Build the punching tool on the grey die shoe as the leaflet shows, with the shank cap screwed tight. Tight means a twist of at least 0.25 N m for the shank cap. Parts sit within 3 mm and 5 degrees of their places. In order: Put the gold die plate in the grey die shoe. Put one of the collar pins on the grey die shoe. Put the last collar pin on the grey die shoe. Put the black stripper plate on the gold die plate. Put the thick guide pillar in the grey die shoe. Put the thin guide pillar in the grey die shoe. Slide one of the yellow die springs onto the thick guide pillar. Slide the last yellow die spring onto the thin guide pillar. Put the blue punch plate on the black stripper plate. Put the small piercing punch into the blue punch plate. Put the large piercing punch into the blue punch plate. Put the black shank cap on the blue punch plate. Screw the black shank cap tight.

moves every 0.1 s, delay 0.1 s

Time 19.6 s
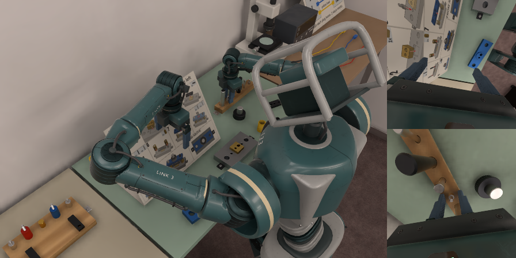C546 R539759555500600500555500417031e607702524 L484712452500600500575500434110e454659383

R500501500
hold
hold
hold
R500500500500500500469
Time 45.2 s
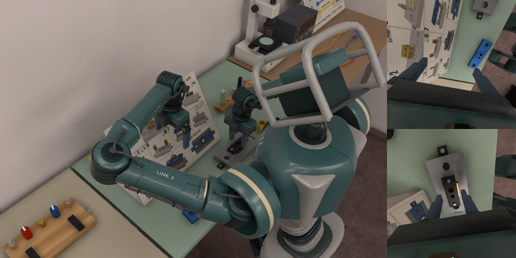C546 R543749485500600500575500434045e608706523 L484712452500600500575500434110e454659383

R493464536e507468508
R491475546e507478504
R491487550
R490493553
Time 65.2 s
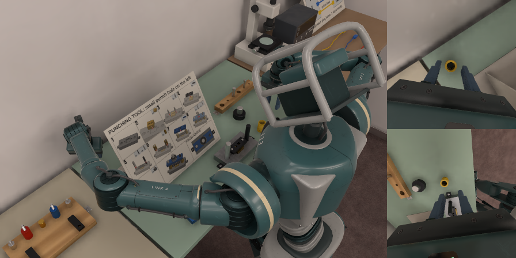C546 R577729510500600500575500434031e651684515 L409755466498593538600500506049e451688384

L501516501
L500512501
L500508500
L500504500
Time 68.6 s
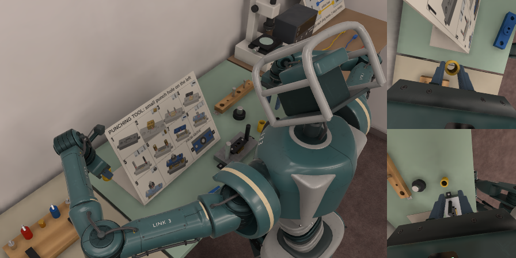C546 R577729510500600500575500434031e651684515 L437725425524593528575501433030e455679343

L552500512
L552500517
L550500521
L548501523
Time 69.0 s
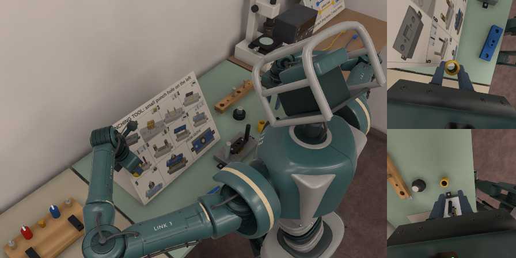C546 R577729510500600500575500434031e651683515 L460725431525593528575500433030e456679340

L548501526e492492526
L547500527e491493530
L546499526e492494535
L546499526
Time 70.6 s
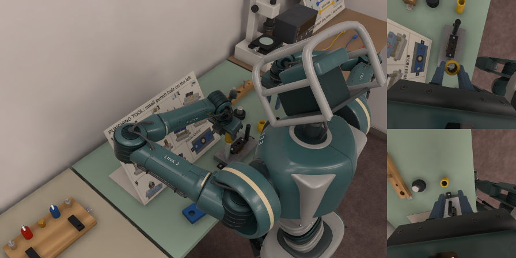C546 R577729510500600500575500434031e651684515 L534731472525593528575500434030e461672410

L500506500
L499503500e501497500
Le501496500
hold
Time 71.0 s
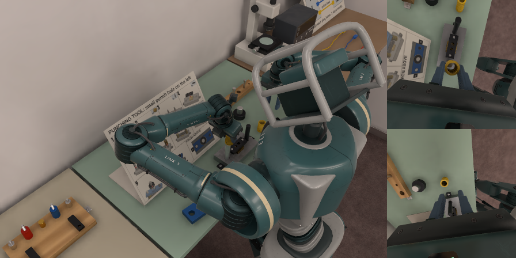C546 R577729510500600500575500434031e651684515 L533734472525593528575500434030e461674410

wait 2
L500500500
hold
L500500500
L500502501
L499503502
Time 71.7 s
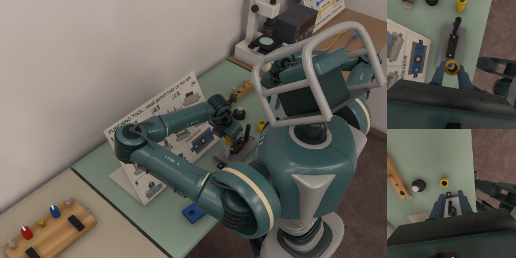C546 R577729510500600500575500434031e651684515 L533733472525593528575500434030e461673410

L499503502
L499503501
L500503501
L500503500
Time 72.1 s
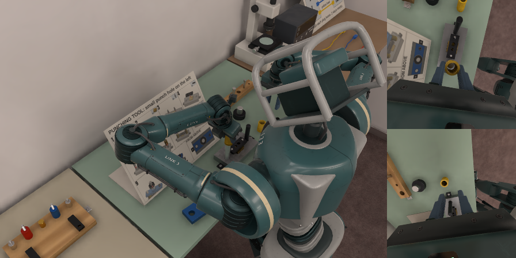C546 R577729510500600500575500434031e651684515 L533735473525593528575500434030e461674411

L500503500
L500505500
L500509500
L500515500
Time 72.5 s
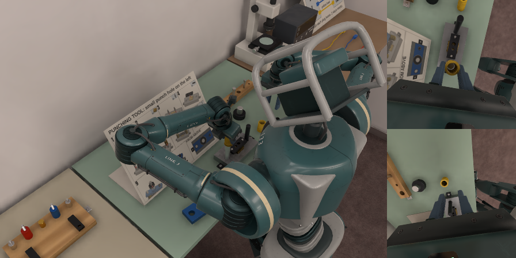C546 R577729510500600500575500434031e651684515 L533737473525593528575500434030e461675411

L500520500
L500525500
L500526500
L500524500
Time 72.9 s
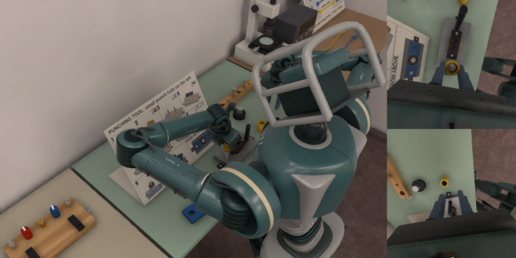C546 R577729510500600500575500434031e651684515 L533745473525593528575500434030e461680412

L500521500
L500517500
L500510500
L500505499
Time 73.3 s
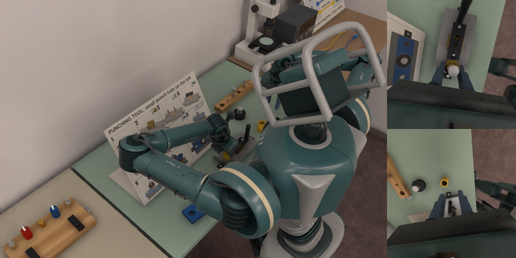C546 R577729510500600500575500434031e651684515 L533755473525593528575500434030e462686412

L499502499
L499502499500500500500
hold
hold
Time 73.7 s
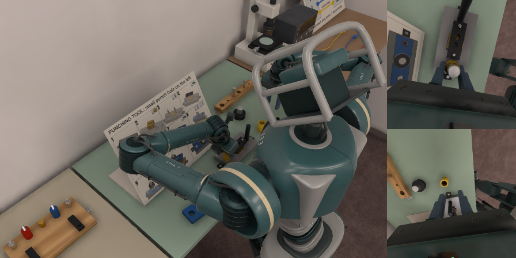C546 R577729510500600500575500434031e651684515 L533756473525592529575500434030e462687412

R500500500500500500518 L500502500499500500514
hold
hold
hold
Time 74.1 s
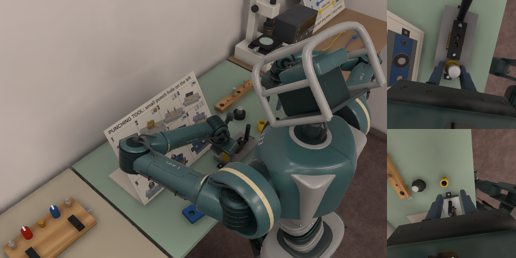C546 R577729510500600500575500434046e651684515 L533756473526592528575499434041e462687412

R497504502 L499493499
R493512507 L499481499
R489523510 L499467499499500501500e500476500
R488534510 L498455499497500503500
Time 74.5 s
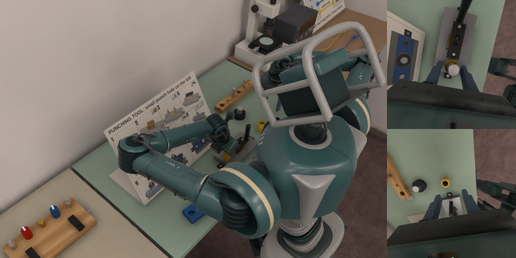C546 R575731512500600500575500434049e650684516 L533753472525592528575500434044e461685412

R491538508 L494448496496500504500
R495534505 L490447493495500504500
R498526502 L483450489495500504500
R499518500 L475454485495500505500
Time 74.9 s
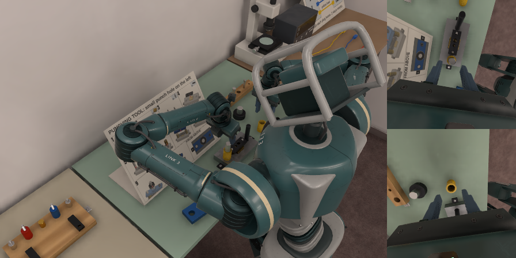C546 R571746515500600499575499434049e646689518 L530731471521595523575500434044e462671410

R500511500 L467462480495500505500
R500506500 L459472476494500504500
L454484473494500504500
R500501500 L451494472495500505500e487498459
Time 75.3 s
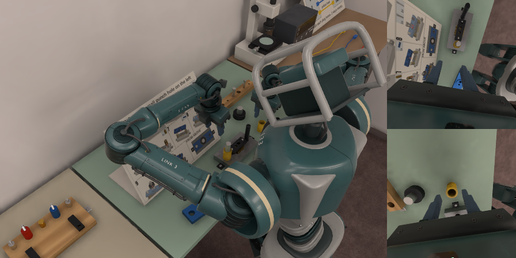C546 R571752515500600500575500434049e646690518 L517714462514598516575500434044e458662399

L450499471495500505500e489501459
L450500472495500504500e491504460
L450501472494500504500
L450501471494500505500
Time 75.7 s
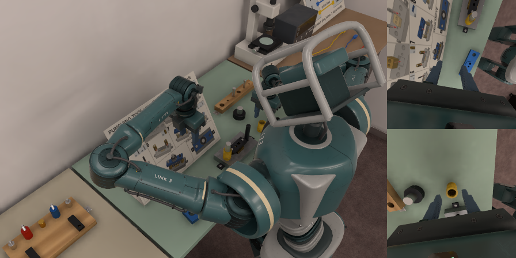C546 R571752515500600500575500434049e646690518 L495712450508599509575500433044e453663381

L454501473495500505500
L461501477496500504500
L469501482497500503500
L479501488498499502500
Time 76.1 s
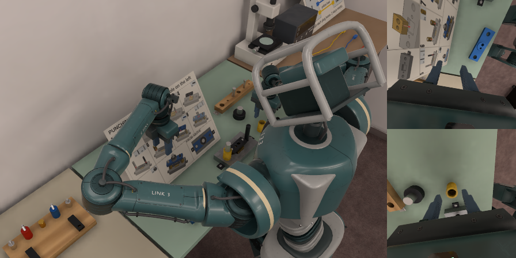C546 R571752515500600500575500434049e646690518 L476712438502600502574500433044e451666366

L488500494498499502500
L495500498499500501500
hold
hold
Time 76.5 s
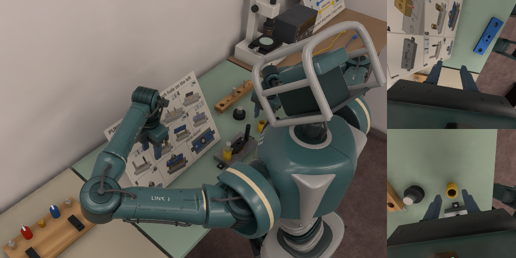C546 R571752515500600500575500434049e646690518 L469712435500600500575500434044e451667363

hold
R500510499
R501520499
R501521500
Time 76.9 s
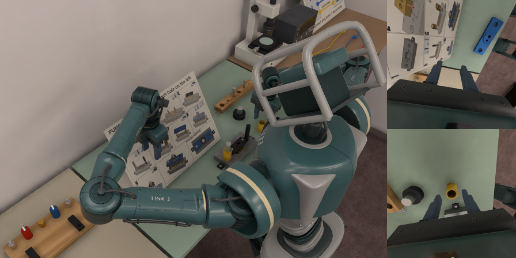C546 R571755515500600500575500434049e646690518 L469712435500600500575500434044e451667363

R500516500
R500510500
R500505500
hold
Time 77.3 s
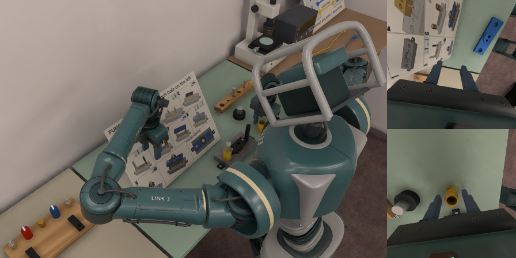C546 R571761515500600500575500434049e645693518 L469712435500600500575500434044e451667363

R500501500
hold
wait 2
R500500500500500500460
R501500500501500500460
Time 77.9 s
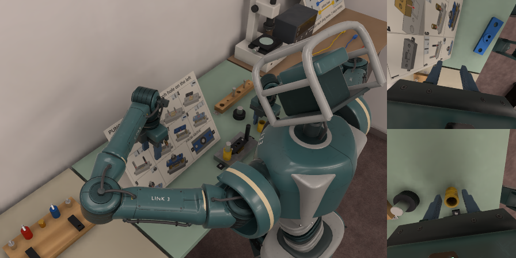C546 R571761515500600500575500434049e645693518 L469712435500600500575500434044e451667363

R501500499501500500460
R500500499500500500465
hold
hold
R500494501
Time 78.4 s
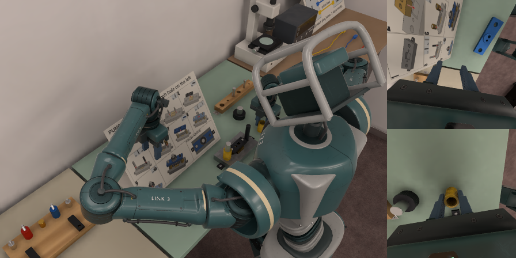C546 R571761515500600500575500434030e645693518 L469712435500600500575500434044e451667363

R500484500
R499471499
R498459499
R496452497e498484503
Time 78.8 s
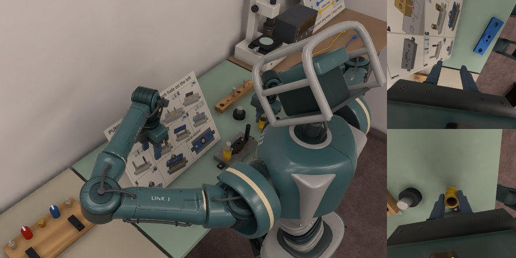C546 R571755515500600500575500434030e646691517 L469712435500600500575500434044e451667363

R494451494e493485505
R489454489499501500500 Le501497500
R483459482
R476470475
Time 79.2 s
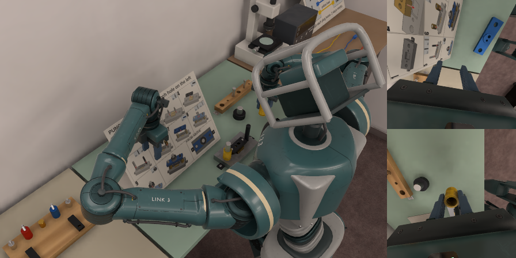C546 R569734512500600500575500434030e643685519 L469712435500600500575500434044e452667363

R471488468
R472503469
R478512476
R487515485
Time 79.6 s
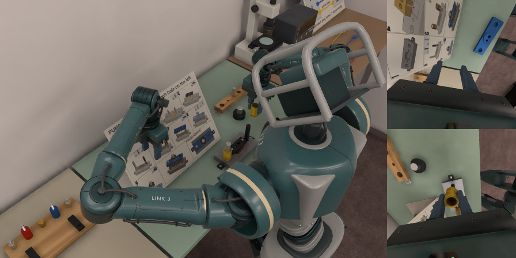C546 R557727500500600500575500433030e627684525 L469712435500600500575500434044e452666363

R495514493
R499511499
R500507501
hold
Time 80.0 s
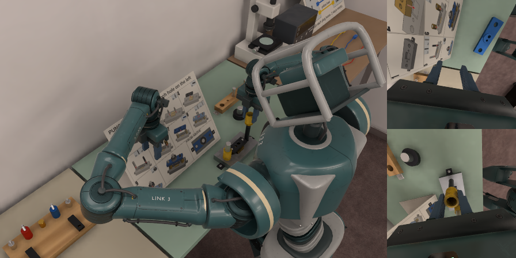C546 R554733496500600500575500433030e623687526 L469712435500600500575500434044e452666363

R500501500
hold
hold
hold
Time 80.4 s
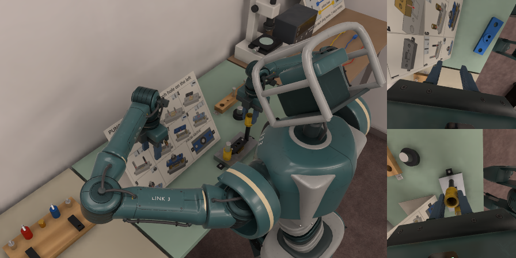C546 R554734496500600500575500433030e623687526 L469712435500600500575500434044e452666363

R501501500
R501503500
R501503500
R500503500
R500503500
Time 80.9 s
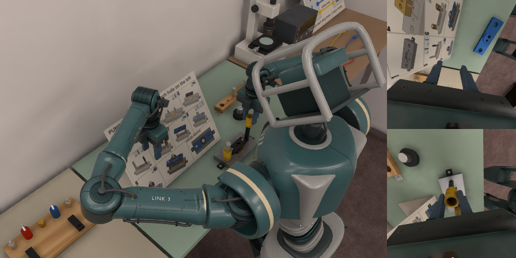C546 R554735496500600500575500433030e623687525 L469712435500600500575500434044e452666363

R500504500
R500507500
R500511500
R500518500
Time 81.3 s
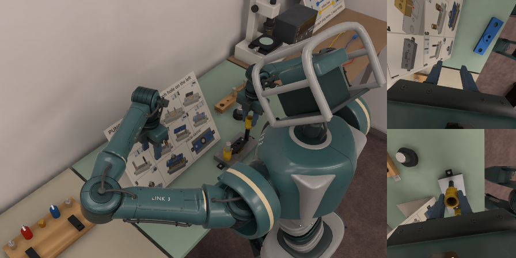C546 R554737496500600500575500433030e623688525 L469712435500600500575500434044e452666363

R500524500
R500526500
R501526500
R500523500
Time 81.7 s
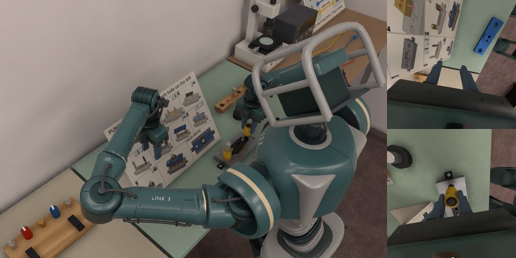C546 R554748496500600500575500433030e624692525 L469712435500600500575500434044e452666363

R500518500
R500513500
R500508500
R500503500
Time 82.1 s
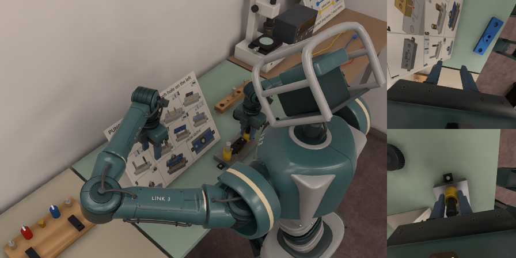C546 R554755496500600500574500433030e624696524 L469712435500600500575500434044e452666363

hold
hold
R500502500500499500540
R500502500500499500540
R500502500499500500540
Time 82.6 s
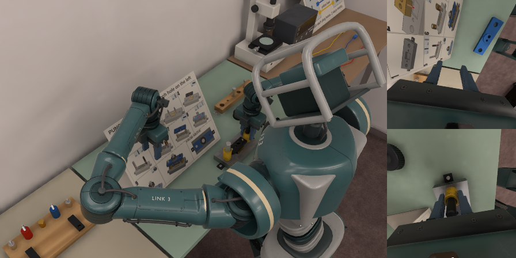C546 R554755496499600500575501434031e624696524 L469712435500600500575500434044e452666363

R500501500499500500532
hold
hold
hold
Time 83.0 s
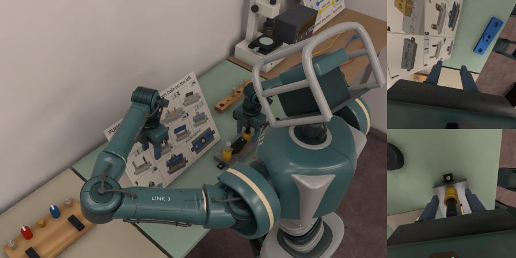C546 R554756496499600499575500434068e624696524 L469712435500600500575500434044e452666363

hold
R500494500
R500482500
R495471496500501500500
